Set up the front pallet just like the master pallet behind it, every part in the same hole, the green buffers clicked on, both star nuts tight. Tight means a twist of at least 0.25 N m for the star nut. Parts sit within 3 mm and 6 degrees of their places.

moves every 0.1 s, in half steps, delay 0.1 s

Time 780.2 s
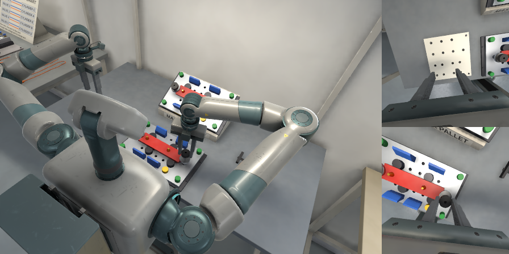C545 R514693400500600500596500473038e593615371 L402672466500600500586500449066e333640433

R499500498
R499502498
R497504499
R499506498
R499510498
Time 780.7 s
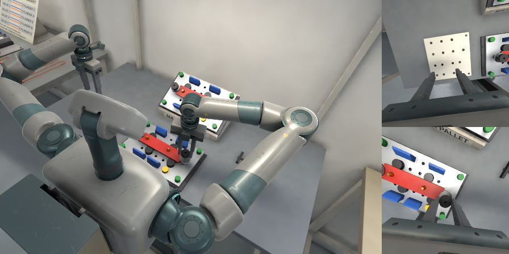C545 R513693400500600500596500473038e593616372 L402672466500600500586500449066e333640433

R501510497
R501512497
R501510497e497502503
R500512496
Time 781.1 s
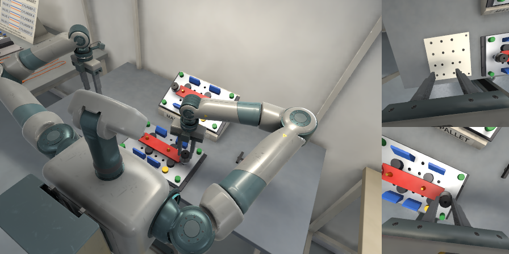C545 R513695400500600500596500473038e593617372 L402672466500600500586500449066e333639433

R500510496
R500508496
hold
hold
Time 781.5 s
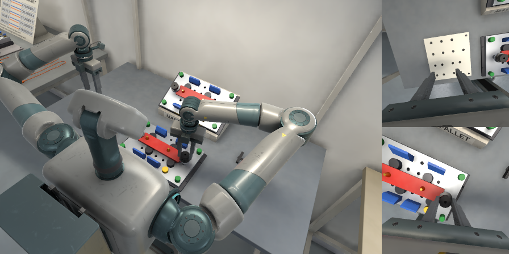C545 R513697400500600501596500473038e593617372 L402672466500600500586500449066e333639432

hold
R500502496498544501500
R500502496498588501500e493484499
R500502496498624501500
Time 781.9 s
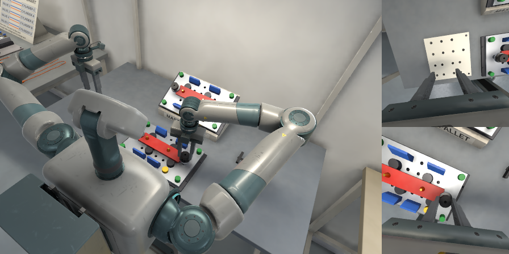C545 R513697400500600500593500463038e593616372 L402672466500600500586500449066e333639432

R500502496500638500500
R500502496500642500500e489470496
R500502496500644500500
R500502496500644500500
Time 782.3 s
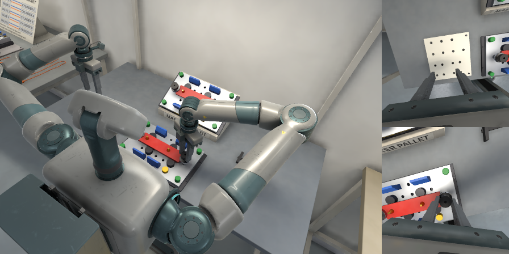C545 R513697400500600500542500409038e591611371 L402672466500600500586500449066e333640433

R500502496501644502500e489468494
R500502496501642502500
R500502496501642502500e484462494
R500502496500642500500
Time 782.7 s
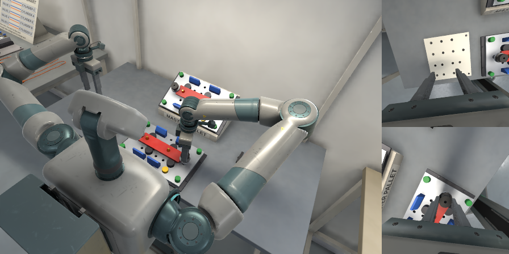C545 R513697400500600500465500406038e589605370 L402672466500600500586500449066e333640433

R500502496500644500500
R500502496500644500500e481462495
R500502496500644500500
R500502496500644500500
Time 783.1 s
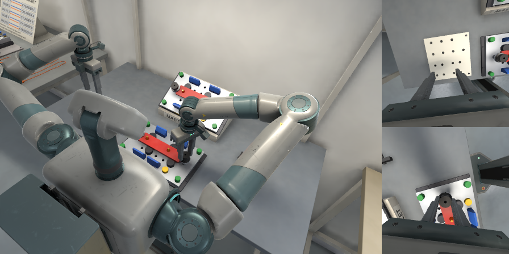C545 R513697400500600500408500460038e586599369 L402672466500600500586500449066e333640433

R500502496500644500500e473458494
R500502496500644500500
R500502496500642500500
R500502496500642500500e467454495
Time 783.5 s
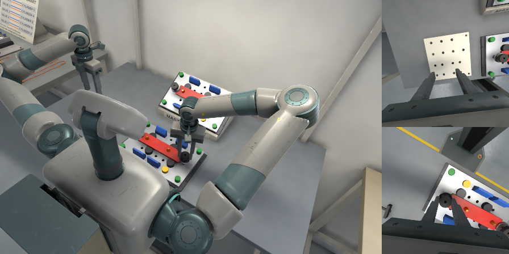C545 R514697400500600500408500538038e582592368 L402672466500600500586500449066e333640433

R500502496500642500500
R500502496500644500500
R498502496500636500500
R498502496500600500500
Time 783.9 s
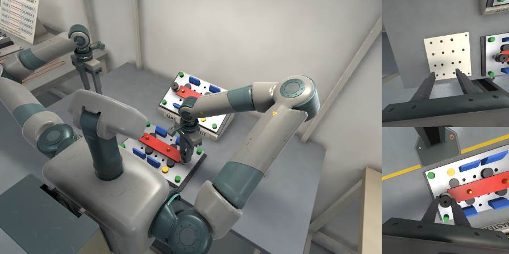C545 R514697400500600500462500593038e577584366 L402672466500600500586500449066e333639433

hold
hold
hold
hold
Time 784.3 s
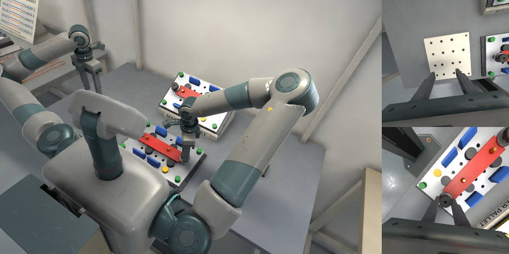C545 R514697400500600500495500600038e575581366 L403672466500600500586500449066e333639433

hold
R501498497
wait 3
R501498497500500500511
hold
hold
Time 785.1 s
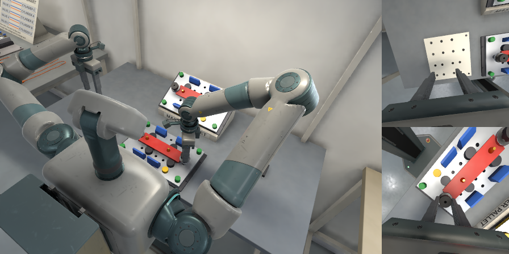C545 R514697400500600500495500600049e575581366 L402672466500600500586500449066e333639433

hold
R499500498500484500500
R498500496500444500500
R498500496500402500500
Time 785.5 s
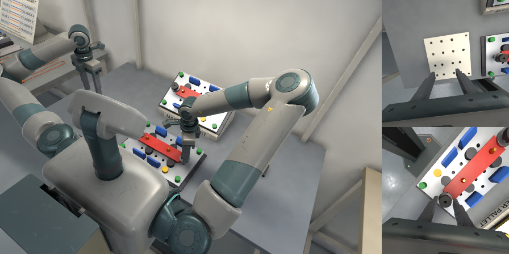C545 R513697400500600500491500600049e575582366 L402672466500600500586500449066e333639433

R500500496500374500500
R500500496500362500500e538552512
R501500497500360500500
R501498497500358500500e531550511
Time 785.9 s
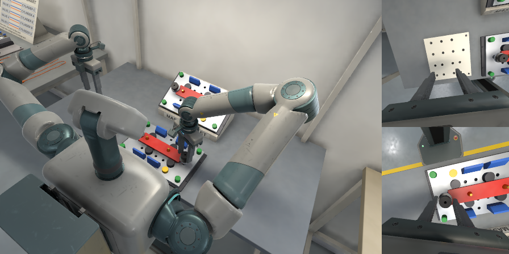C545 R513697400500600500423500564049e581590368 L403672466500600500586500449066e333639433

R501498497500358500500
R501500497500358500500e526544509
R501500497500358500500
R501500497500358500500
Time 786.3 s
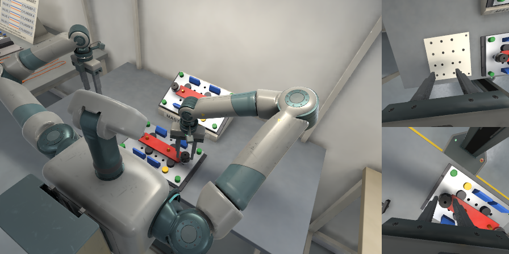C545 R513697400500600500401500490049e586598369 L402672466500600500586500449066e333640433

R501498497500360500500e519542509
R501498497500360500500
R499498498500358500500e517538508
R500500496500358500500
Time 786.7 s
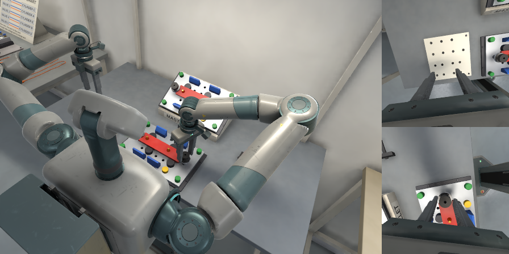C545 R513697400500600500438500422049e589604370 L402672466500600500586500449066e333639433

R499500498500358500500e512538508
R501500497500358500500
R501498497500358500500
R501498497500358500500e509534507
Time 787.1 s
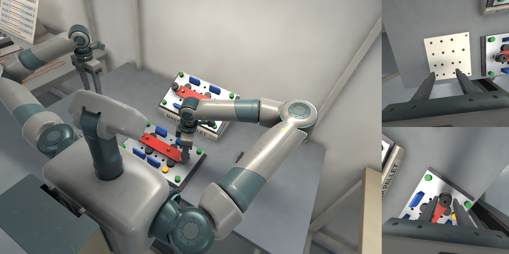C545 R513697400500600500513500401049e591611371 L402672466500600500586500449066e333640433

R501498497500360500500
R501500497500360500500
R501500497500358500500e506536508
R500500496500358500500
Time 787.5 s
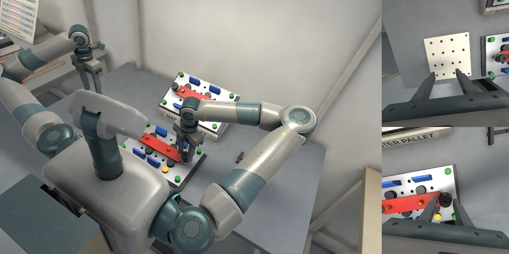C545 R513697400500600500573500432049e592615372 L402672466500600500586500449066e333640433

R501498497500358500500e501528508
R498498496500358500500
R499498498502358499500
R501500497502358499500e501528506
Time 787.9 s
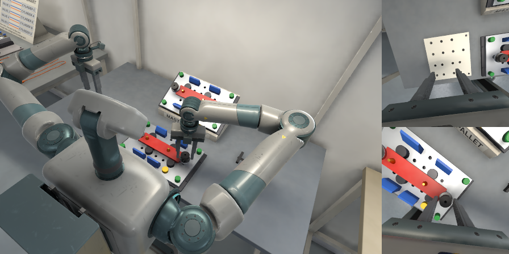C545 R513697400499600500600501505049e594620373 L402672466500600500586500449066e333639432

R501500497502358499500
R501500497499376498500
R501498497500416500500
hold
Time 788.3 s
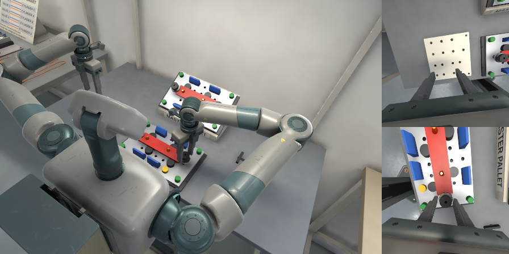C545 R513697400500600500565500576049e594625374 L402672466500600500586500449066e333640433

R501498497
R500498496500496500460
R500498496500500500460
R498498496500500500462
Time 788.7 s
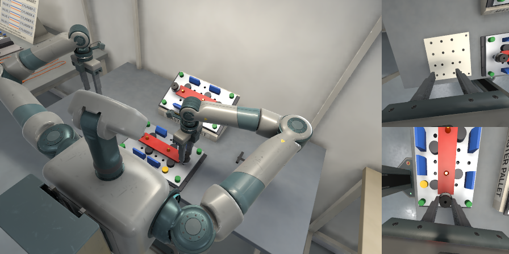C545 R514697400500600500560500580037e594626374 L403672466500600500586500449066e333640433

hold
hold
hold
R498498496500544500500e497486499
R500500496500588500500
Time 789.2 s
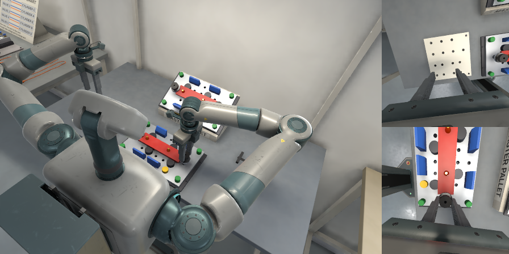C545 R513697400500600500564500577037e594625374 L403672466500600500586500449066e333640433

R500500496500624500500
R500500496500638500500e495476498
R500500496500642500500
R498500496500642500500e494466496
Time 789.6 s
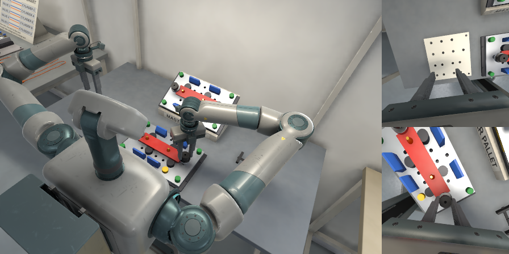C545 R513697400500600500599500516037e594621373 L402672466500600500586500449066e333639432

R498500496500642500500
R498500496500642500500
R500500496500642500500e494472496
R500500496500642500500
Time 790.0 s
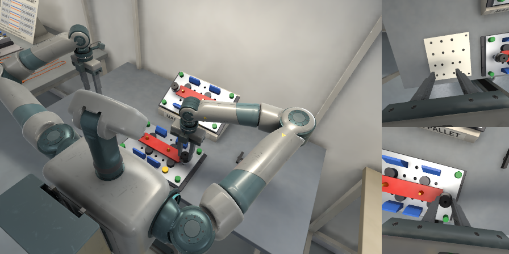C545 R513697400500600500586500449037e593617373 L403672466500600500586500449066e333640432

R500500496500640500500e491468495
R500500496500640500500
R500500496500642500500e489464494
R500500496500642500500
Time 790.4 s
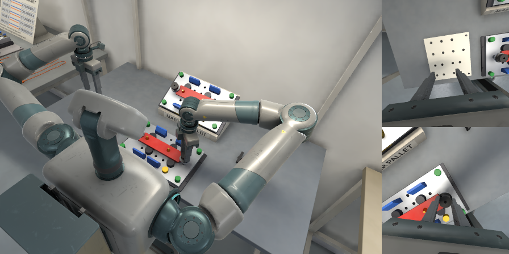C545 R513697400500600500514500401037e591611372 L402673466500600500586500449066e333640432

R500500496500642500500
R500500496500642500500e487466495
R500500496500642500500
R500500496500642500500
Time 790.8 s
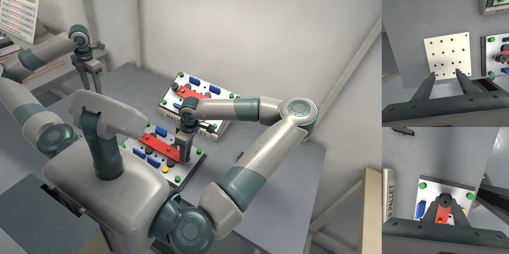C545 R513697400500600500447500415037e590606371 L402672466500600500586500449066e333640433

R500500496500642500500e482462495
R500500496500642500500
R500500496500642500500
R500500496500642500500e477458493
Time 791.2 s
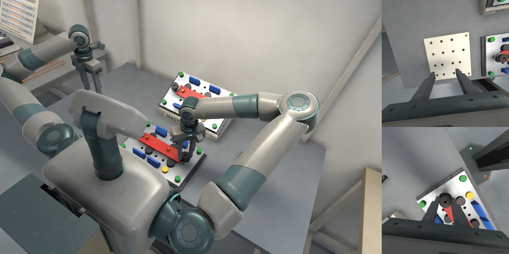C545 R513697400500600500401500489037e586599369 L402672466500600500586500449066e333639433

R500500496500642500500
R500500496500640500500
R500500496500640500500
R498500496500642500500e465450494
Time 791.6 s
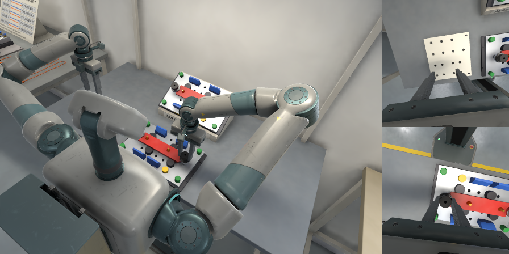C545 R513697400500600500416500555037e583593368 L402672466500600500586500449066e333640433

R498500496500642500500
R498500496500634500500
R498498496500598500500
hold
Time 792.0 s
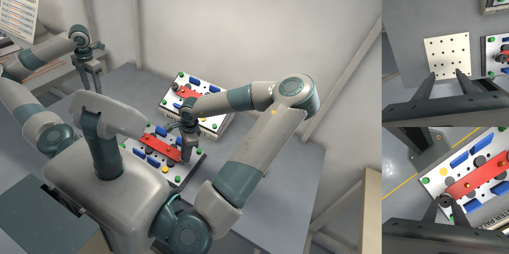C545 R514697400500600500485500599037e577584366 L403672466500600500586500449066e333640433

hold
R500498496500506500500
hold
hold
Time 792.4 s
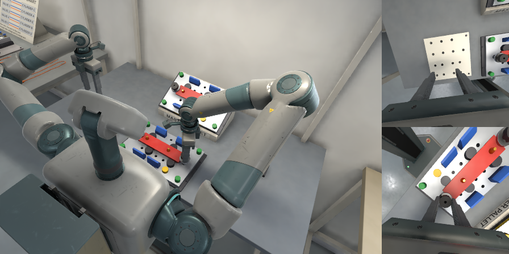C545 R514697400500600500495500600037e576583366 L402672466500600500586500449066e333640433

hold
R498498496500498500512
hold
hold
R501500497
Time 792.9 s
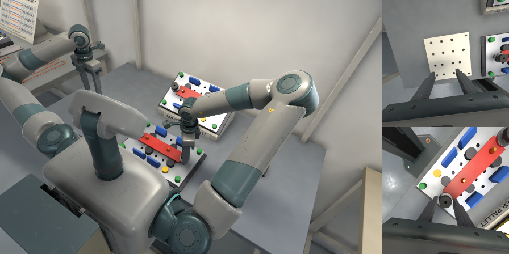C545 R513697400500600500494500600049e576583366 L402672466500600500586500449066e333640433

R501500497500476500500
R501500497500434500500
R501498497500394500500
R501498497500370500500e533548512
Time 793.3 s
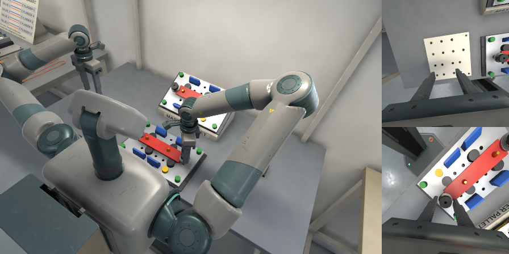C545 R513697400500600500482500598049e577584366 L402672466500600500586500449066e333640433

R501498497500362500500
R501500497500360500500
R501500497500358500500e529548511
R501500497501358502500
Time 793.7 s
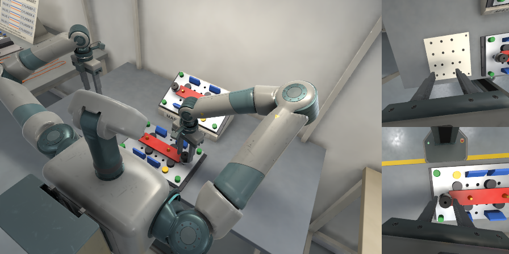C545 R513697400500600500415500552049e584594369 L402672466500600500586500449066e333640433

R501498497500358500500
R501498497500358500500e521542508
R499498498500358500500
R499498498501358502500
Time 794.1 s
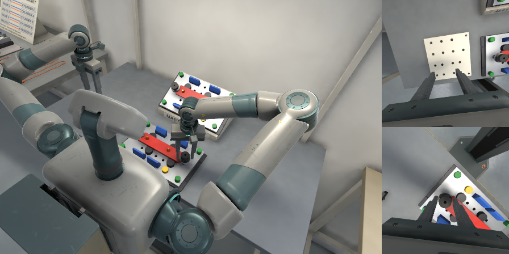C545 R513697400500600500401500485049e587599370 L403672466500600500586500449066e333639433

R501500497500358500500e517540508
R501500497500358500500
R501500497500358500500
R501498497500358500500e512536508
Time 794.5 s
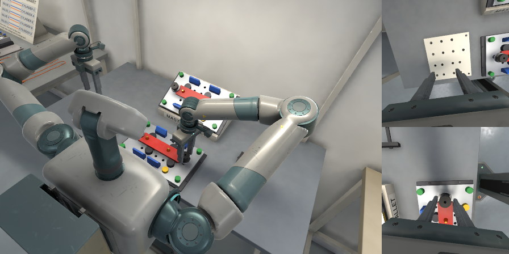C545 R513697400500600500451500413049e590607371 L403672466500600500586500449066e333640433

R501498497500360500500
R501498497500360500500
R501500497500358500500e509534507
R501500497500358500500
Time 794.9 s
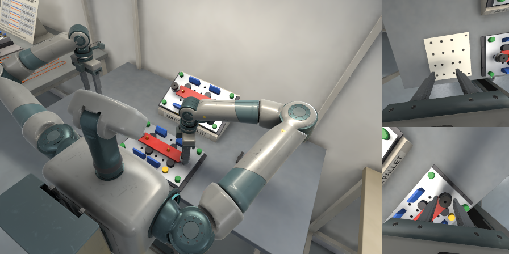C545 R513697400500600500518500402049e591612372 L402672466500600500586500449066e333639433

R501500497500358500500
R498500496500358500500e506534508
R498498496500358500500
R501498497500358500500e505530507
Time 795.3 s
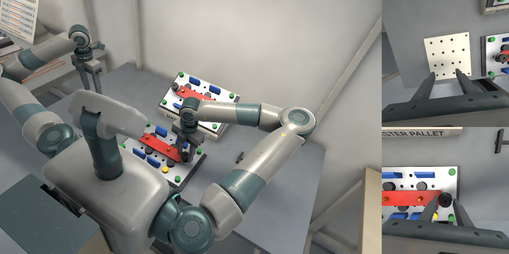C545 R513697400500600500588500453049e593618373 L402672466500600500586500449066e333639433

R501498497500358500500
R501500497500358500500e502526506
R501500497500358500500
R501498497500358500500
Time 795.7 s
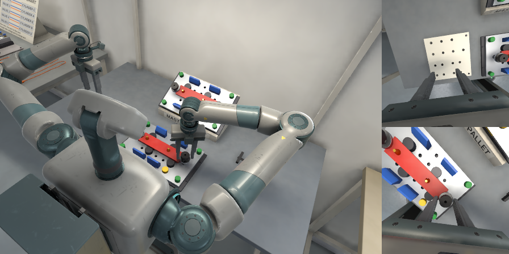C545 R513697400500600500595500531049e594623374 L402672466500600500586500449066e333640432

R501498497500382500500
R499498498502424499500
hold
hold
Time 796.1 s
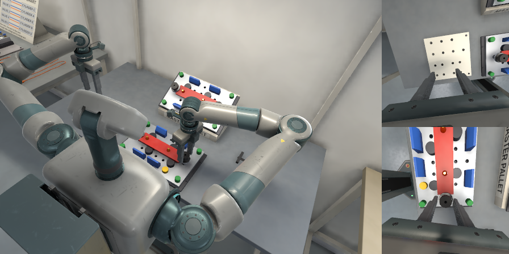C545 R513697400500600500561500579049e594626374 L402672466500600500586500449066e333640433

R501498497500498500460
R501498497500500500460
R500498496500500500463
hold
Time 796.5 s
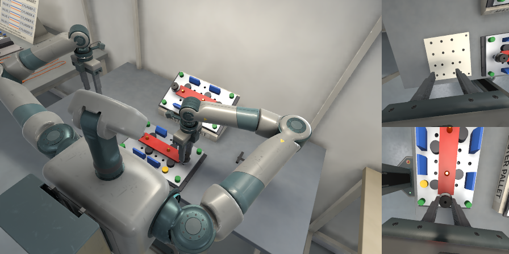C545 R513697400500600500559500581037e594626374 L402672466500600500586500449066e333640433

hold
hold
R500500496500546500500e499488498
R500500496500590500500
R500500496500626500500e498474496
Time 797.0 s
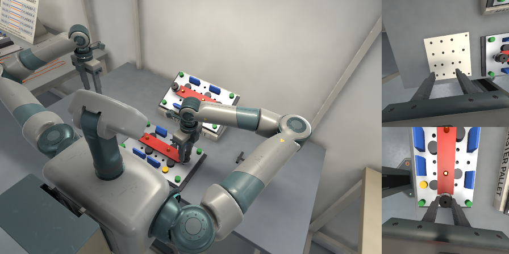C545 R513697400500600500573499568037e594625374 L402672466500600500586500449066e333640433

R500500496501638502500
R500500496501642502500e497468493
R500500496501642502500
R499500494501642502500
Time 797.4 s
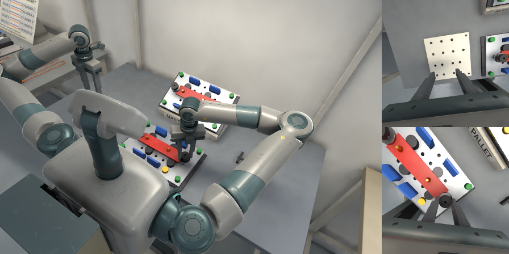C545 R513697400500600500600500498037e593620373 L402673466500600500586500449066e333640432

R499500494501642502500e495472493
R499500494501644502500
R498500494501644502500
R498500494501644502500e493470494
